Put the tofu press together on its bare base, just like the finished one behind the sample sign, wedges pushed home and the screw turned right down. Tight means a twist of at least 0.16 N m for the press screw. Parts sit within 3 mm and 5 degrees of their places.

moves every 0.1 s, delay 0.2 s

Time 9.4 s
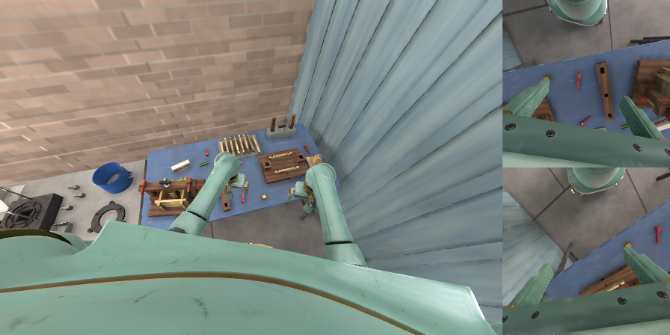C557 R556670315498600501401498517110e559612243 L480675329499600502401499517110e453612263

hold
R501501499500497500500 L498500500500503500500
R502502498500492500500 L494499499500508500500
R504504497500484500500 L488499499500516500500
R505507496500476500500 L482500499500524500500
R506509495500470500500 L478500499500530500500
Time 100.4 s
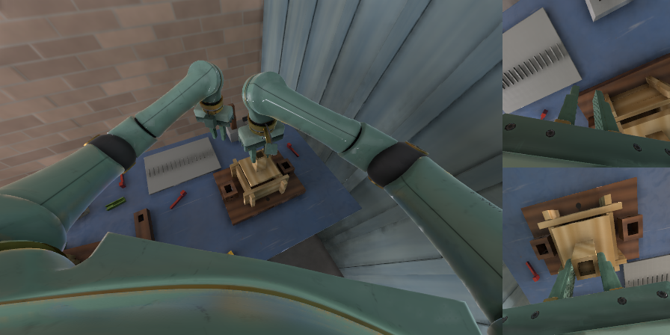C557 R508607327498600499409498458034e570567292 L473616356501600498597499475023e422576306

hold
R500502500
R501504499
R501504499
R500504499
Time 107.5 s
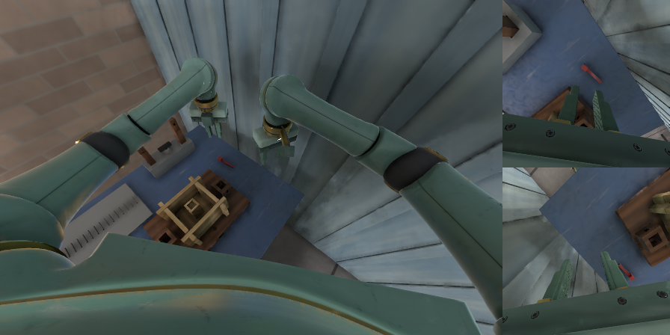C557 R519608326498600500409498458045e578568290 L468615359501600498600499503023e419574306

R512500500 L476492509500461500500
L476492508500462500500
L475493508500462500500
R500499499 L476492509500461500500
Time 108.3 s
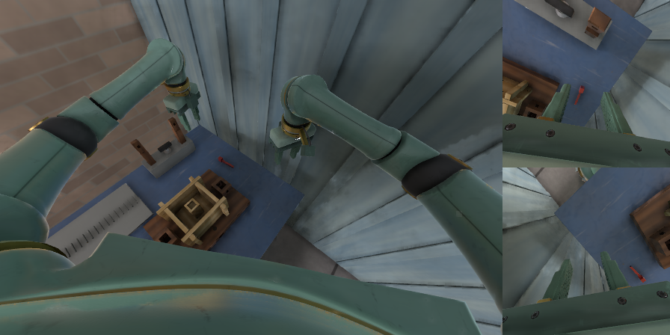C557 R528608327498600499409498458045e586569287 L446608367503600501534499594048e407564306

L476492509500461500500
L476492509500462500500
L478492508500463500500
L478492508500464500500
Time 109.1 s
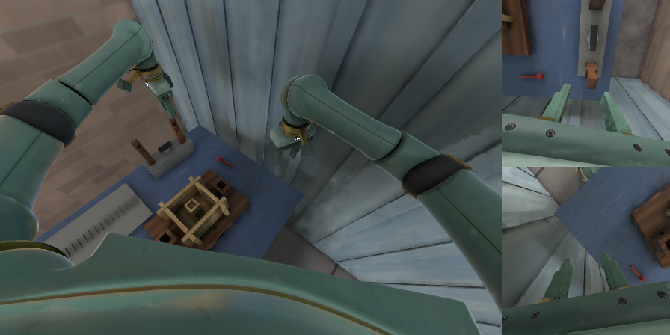C557 R528608327498600499409498458045e587569287 L426603374501600502431499572048e402556307

L499507500500497500500
hold
hold
L500509500
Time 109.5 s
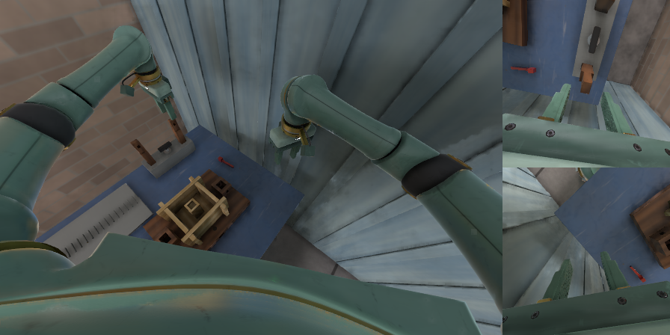C557 R528608327498600499409498458045e586569287 L424606375501600502423499564048e402556306

L500520500
L500526500
L500527500500501500500
L500528499
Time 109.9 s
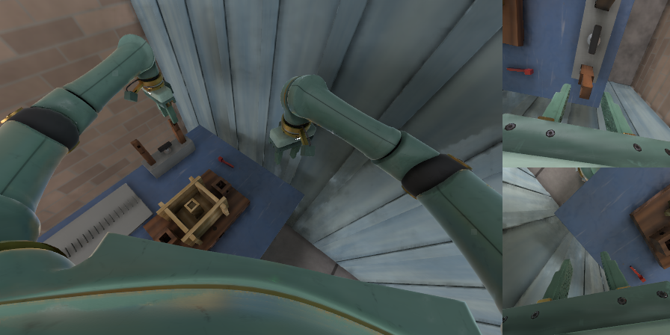C557 R528608327498600499409498458045e586569287 L424611375501600502423499564048e403558306

L500527499
L500525499
L500521499
L500513500
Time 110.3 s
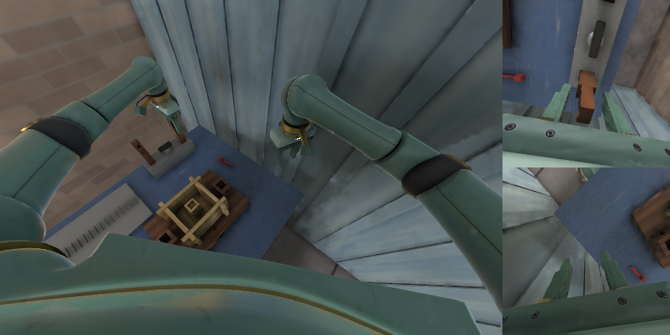C557 R528608327498600499409498458045e586569287 L424624375501600502424499565048e405564305

L501505500500500501468
hold
hold
hold
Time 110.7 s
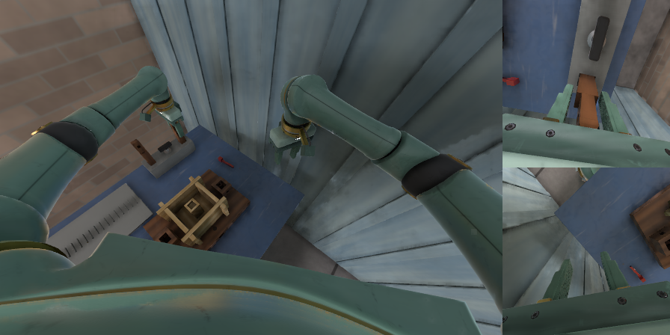C557 R528608327498600499409498458045e587569287 L424629375500600502424499565028e407566305

L499497499
L500489499
L500478500
L500466499
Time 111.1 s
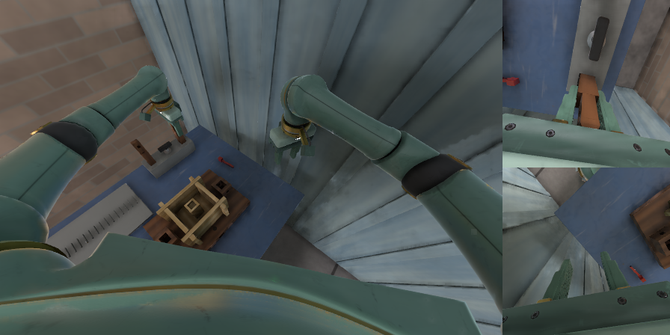C557 R528608327498600499409498458045e587569287 L424628375500600502424499565027e407566305

L501458498
L503464496
L507475492
L517485480
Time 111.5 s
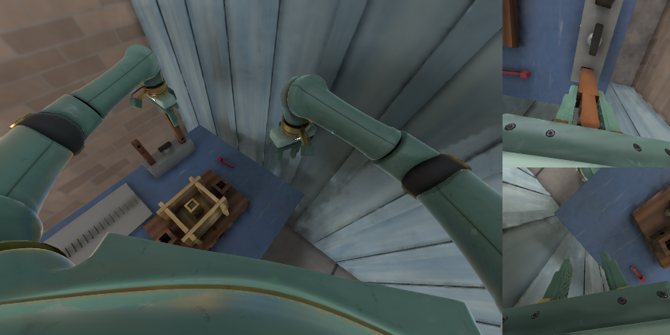C557 R528608327498600499409498458045e587569287 L425613375500600502424498565027e403561305

L526492468
L534496459
L539496454
L540496452499500499500
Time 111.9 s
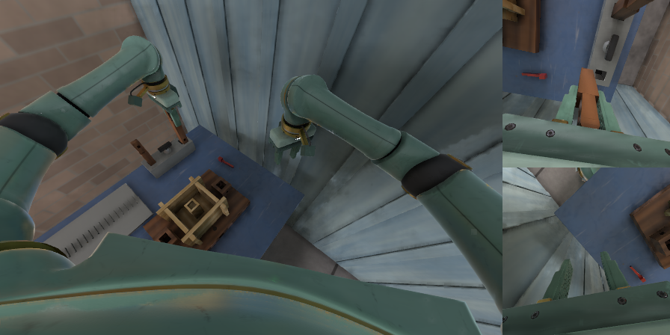C557 R528608327498600499409498458045e587569287 L433607364499600503424498565027e398559303

L540495452
L541495452
L540496452
L540497453
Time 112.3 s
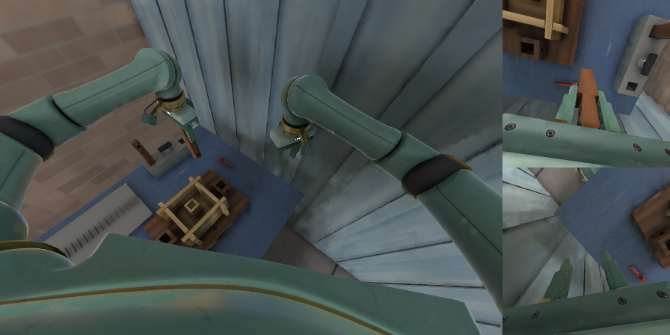C557 R528608327498600499409498458045e587569287 L451605344500600503424498565027e394558300

L539497455499499500500
L532499463e517503511
L524502472
L515508482
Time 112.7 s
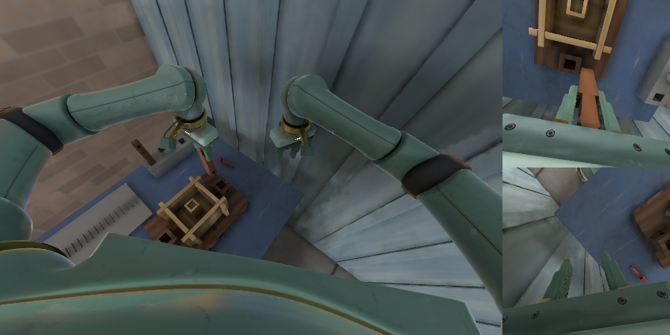C557 R528608327498600499409498458045e586569287 L467604324499600503423497564027e398557304

L507511492
L502508497
hold
hold
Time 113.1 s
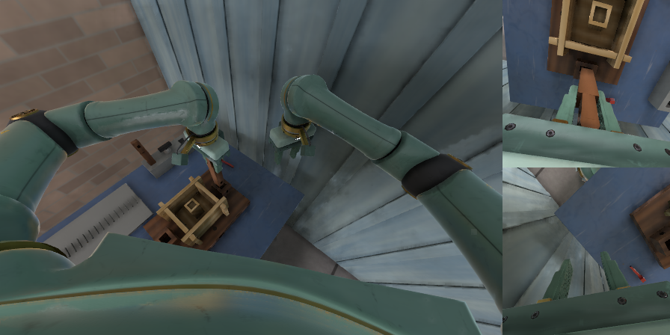C557 R528608327498600499409498458045e586569287 L473608318500600502423498564027e403560306

hold
L500501500
L501503500
L502505500500499500500
L502505500
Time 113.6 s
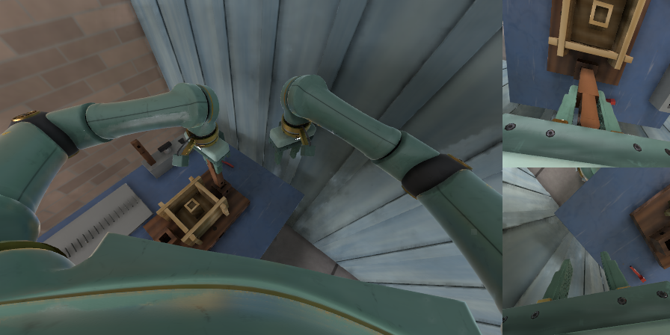C557 R528608327498600499409498458045e586569287 L473609318500600502423498564027e403560306

L501505500
L500505500
L500505500
L500505499
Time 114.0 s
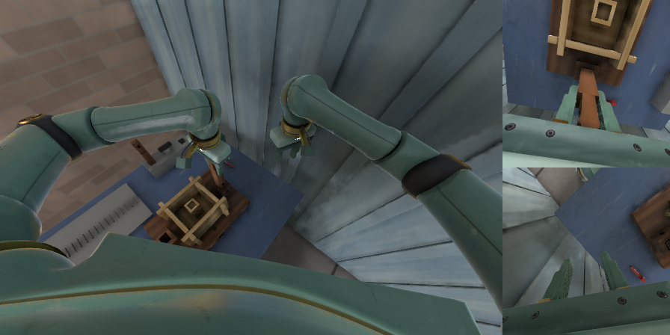C557 R528608327498600499409498458045e586569287 L473611318500600502423498563027e404562305

L499505499
L499505499
L500505500
L500505500
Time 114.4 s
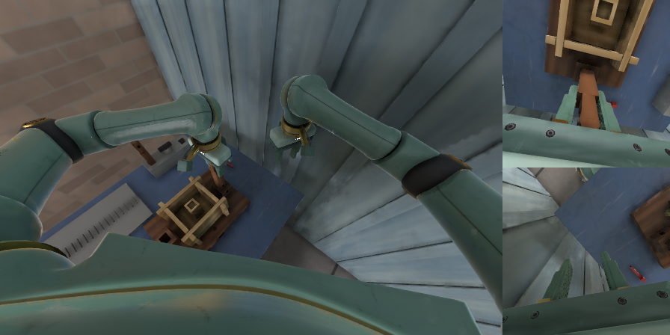C557 R528608327498600499409498458045e586569287 L473614318500600502423498563027e404564305

L500505500
L500505499
L500505499
L500505499
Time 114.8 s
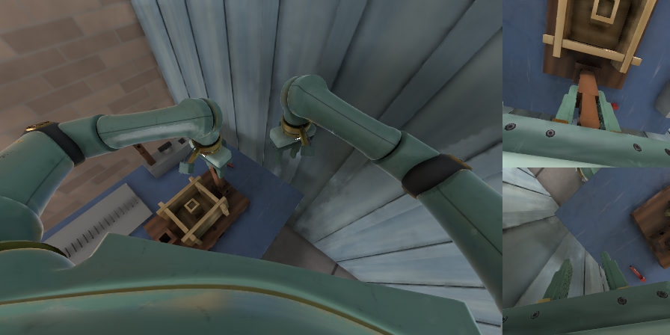C557 R528608327498600499409498458045e586569287 L473616318500600502423498563027e404565304

L500505499
L500504500
L500504500
L500505499
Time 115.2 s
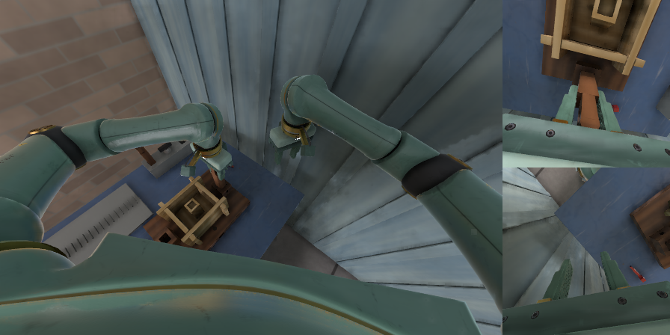C557 R528608327498600499409498458045e586569287 L473619318500600502423498563027e404567303

L500506499
L500504500
L500499499
L500499500
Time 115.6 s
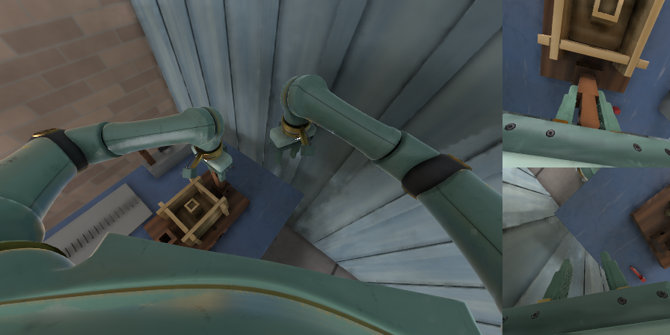C557 R528608327498600499409498458045e586569287 L473621318500600502423498563027e404568303

hold
hold
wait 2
L500500499500500500514
L500500499500500500512
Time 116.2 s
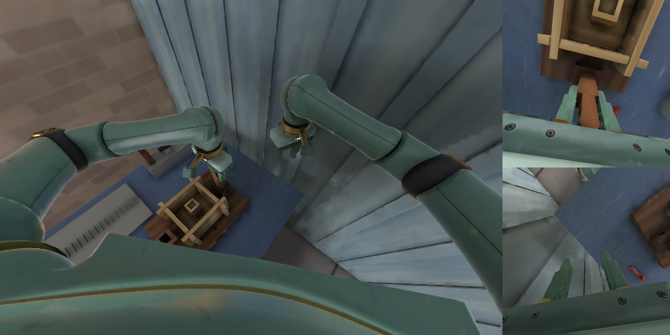C557 R528608327498600499409498458045e586569287 L473621318500600502423498563027e404568303

hold
L500493500
L500483499
L500470499
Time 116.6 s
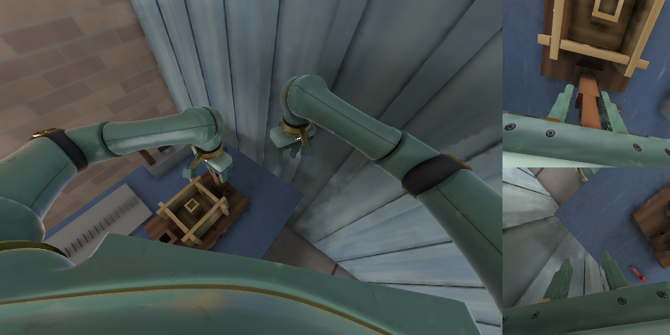C557 R528608327498600499409498458045e586569287 L473621318500600502423498563039e404568303

L500459500
L495456502
L487462504
L474472509
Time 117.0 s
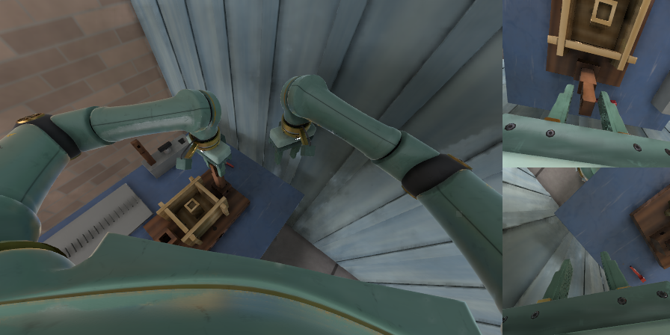C557 R528608327498600499409498458045e586569287 L473609318500600503423498563039e403560306

L460483515500501500509e470491481
L451492519e466498474
L446500520
L445505521
